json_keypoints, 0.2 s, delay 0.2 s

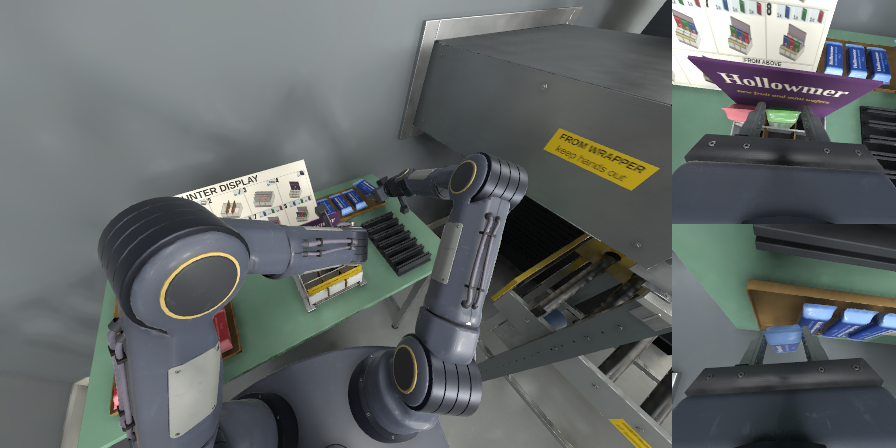R 672 -362 932, 67 15 -72, -35 93 -13, 49. L 453 -85 998, 68 19 -71, 25 -97 -2, 52. Base. Camera 49 -24 1533, 63 -18 -75, -27 -96 0
{"right": {"points": [591.0, -380.1, 1019.2, 683.9, -393.8, 936.9, 659.5, -329.7, 927.8]}, "left": {"points": [371.7, -108.3, 1083.4, 462.3, -120.4, 997.7, 444.1, -50.6, 998.9]}, "base": [0.0, 0.0, 0.000]}

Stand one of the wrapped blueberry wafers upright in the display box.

{"right": {"points": [543.2, -363.8, 1064.8, 637.2, -357.5, 984.8, 595.2, -323.5, 960.2]}, "left": {"points": [369.4, -99.8, 1119.4, 457.2, -114.4, 1030.4, 439.3, -40.4, 1033.2]}, "base": [-0.1, 0.0, 0.000]}
